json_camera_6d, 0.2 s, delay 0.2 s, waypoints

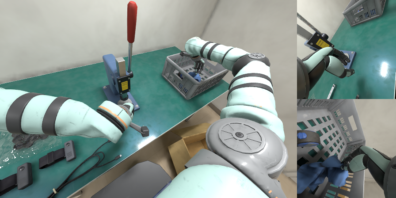R 329 -175 686, 5 83 56, 88 -30 36, 0, tips 12 33 105, 18 41 105, 4 41 105. L -75 80 417, -4 61 79, -3 79 -61, 23, tips 13 -22 104, 18 -57 105, 3 -57 105. Camera 530, 12 -61 -79
{"right": {"position": [0.329, -0.175, 0.686], "rotation": [-0.470, -0.475, 0.744, 0.881, -0.301, 0.364], "gripper": 0.000, "thumb": [0.012, 0.033, 0.105], "index": [0.018, 0.041, 0.105], "middle": [0.004, 0.041, 0.105]}, "left": {"position": [-0.075, 0.080, 0.417], "rotation": [0.999, 0.045, 0.014, -0.027, 0.790, -0.612], "gripper": 0.023, "thumb": [0.013, -0.022, 0.104], "index": [0.018, -0.057, 0.105], "middle": [0.003, -0.057, 0.105]}}

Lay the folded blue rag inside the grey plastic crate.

{"right": {"position": [0.345, -0.172, 0.711], "rotation": [-0.528, -0.480, 0.700, 0.848, -0.346, 0.402], "gripper": 0.000, "thumb": [0.017, 0.065, 0.087], "index": [0.015, 0.020, 0.093], "middle": [0.004, 0.030, 0.099]}, "left": {"position": [-0.074, 0.080, 0.417], "rotation": [0.999, 0.033, 0.009, -0.021, 0.787, -0.616], "gripper": 0.023, "thumb": [0.013, -0.022, 0.104], "index": [0.018, -0.056, 0.105], "middle": [0.003, -0.057, 0.105]}}
